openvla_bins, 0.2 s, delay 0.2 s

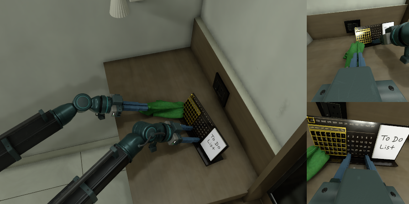R 152 123 1029, 75 11 65, 38 73 -56, 44. L -34 20 1038, 92 6 38, 19 78 -60, 4. Camera 1706, 0 -61 -80

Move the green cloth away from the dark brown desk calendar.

128 128 128 128 128 128 142 125 127 127 128 128 128 8
